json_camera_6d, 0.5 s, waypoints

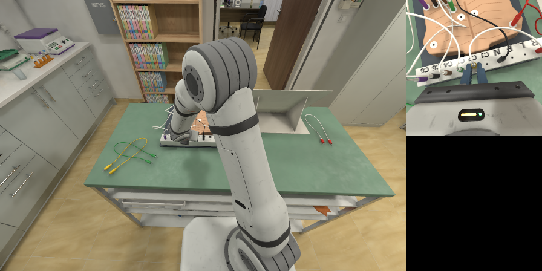R -67 9 821, 12 12 99, 98 15 -13, 11. Base. Head 0 48. Camera 690, 0 -67 -74
{"arm": {"position": [-0.067, 0.009, 0.821], "rotation": [0.164, -0.981, 0.103, 0.980, 0.150, -0.134], "gripper": 0.011}, "base": [0.000, 0.000, 0.000], "head": [-0.001, 0.838]}

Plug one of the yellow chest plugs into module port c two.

{"arm": {"position": [-0.066, 0.019, 0.832], "rotation": [0.164, -0.980, 0.111, 0.980, 0.149, -0.135], "gripper": 0.000}, "base": [0.000, 0.000, 0.000], "head": [-0.002, 0.838]}
